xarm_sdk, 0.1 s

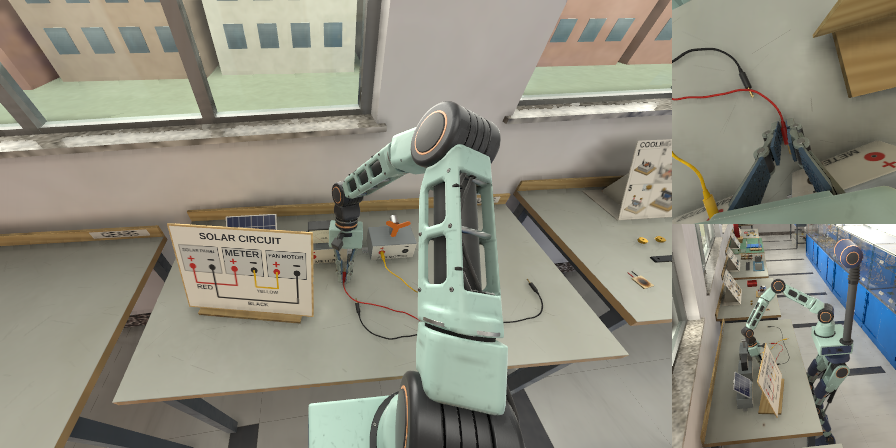R 469 61 24, -29 4 -96, 15 99 0, 11. Base. Camera 1 128 728, 70 -6 -71, -9 -100 0
arm.set_servo_cartesian([469.5, 61.1, 23.7, -180.0, -17.1, 171.4])
arm.set_gripper_position(66)
base.move(0.0, 0.0, 0.0)

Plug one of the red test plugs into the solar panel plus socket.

arm.set_servo_cartesian([468.6, 61.3, 59.0, -180.0, -17.1, 171.6])
arm.set_gripper_position(0)
base.move(0.2, 0.0, 0.0)
